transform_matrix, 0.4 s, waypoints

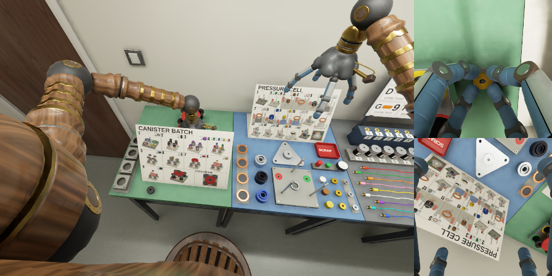R 750 -214 1236, 0 0 -100, 0 100 0, 195, tips 0 -110 179, 109 0 179, 0 109 179, -109 0 179. L 626 266 872, 0 0 -100, -63 -78 0, 24, tips 0 21 179, 22 0 179, 0 -23 179, -23 0 179. Base. Camera 108 23 1715, 54 18 -82, 31 -95 0
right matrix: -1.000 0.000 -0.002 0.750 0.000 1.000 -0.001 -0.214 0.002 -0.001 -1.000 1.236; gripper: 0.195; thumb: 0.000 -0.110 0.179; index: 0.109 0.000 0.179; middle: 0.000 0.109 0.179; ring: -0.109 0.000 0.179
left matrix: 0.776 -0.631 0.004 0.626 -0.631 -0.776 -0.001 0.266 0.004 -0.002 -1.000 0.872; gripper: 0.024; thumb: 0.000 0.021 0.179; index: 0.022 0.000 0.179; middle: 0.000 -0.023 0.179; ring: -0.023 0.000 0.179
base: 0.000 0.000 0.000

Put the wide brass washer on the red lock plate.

right matrix: -1.000 0.000 -0.002 0.751 0.000 1.000 0.000 -0.214 0.002 0.000 -1.000 1.236
left matrix: 0.776 -0.631 0.004 0.630 -0.631 -0.776 -0.001 0.269 0.004 -0.002 -1.000 0.914; gripper: 0.010; thumb: 0.000 0.014 0.176; index: 0.012 0.000 0.174; middle: 0.000 -0.013 0.174; ring: -0.011 0.000 0.174
